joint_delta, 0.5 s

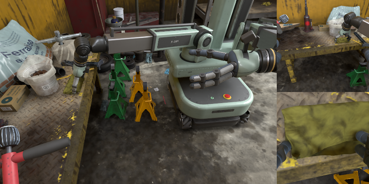R joints 71 98 197 -15 -80 116, 216 -840 476, -15 -38 -91, -99 12 11, 100, tips 0 -59 146, 12 58 147, -12 58 147. L joints -29 106 244 76 -81 19, 540 -370 759, -27 -95 -18, -96 28 0, 126, tips 0 75 145, 12 -74 147, -12 -74 147. Torso joints 106. Camera 916 -546 1024, -73 3 -68, 8 100 -4

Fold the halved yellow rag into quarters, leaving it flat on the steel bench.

R511496491531526499500t500500500i500500500m500500500
